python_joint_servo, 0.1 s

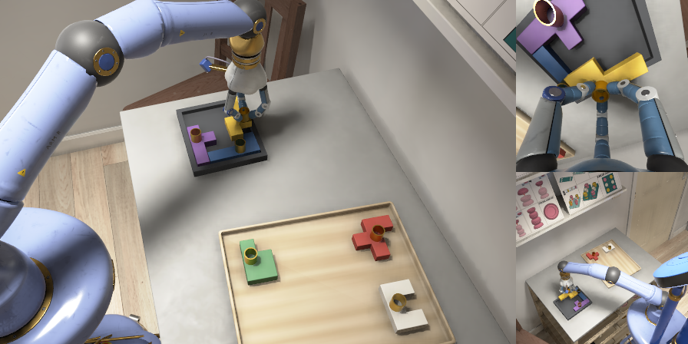R joints -42 58 -16 55 15 70 -3, 557 354 78, -3 0 -100, 86 52 -2, 18, tips 0 -19 145, 15 8 144, -13 8 144. Torso joints 542. Base. Camera 393 -410 864, 15 59 -79, 97 -24 1
arm.servo_j([-0.740, 1.006, -0.281, 0.962, 0.269, 1.227, -0.056])
arm.gripper.move(0.018)
arm.move_thumb(0.000, -0.019, 0.145)
arm.move_index(0.015, 0.008, 0.144)
arm.move_middle(-0.013, 0.008, 0.144)
torso.move(0.542)
base.move(0.000, 0.000, 0.000)

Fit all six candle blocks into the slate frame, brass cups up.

arm.servo_j([-0.738, 1.013, -0.279, 0.969, 0.271, 1.211, -0.059])
arm.gripper.move(0.004)
arm.move_thumb(0.000, -0.006, 0.139)
arm.move_index(0.003, -0.001, 0.137)
arm.move_middle(-0.003, -0.003, 0.137)
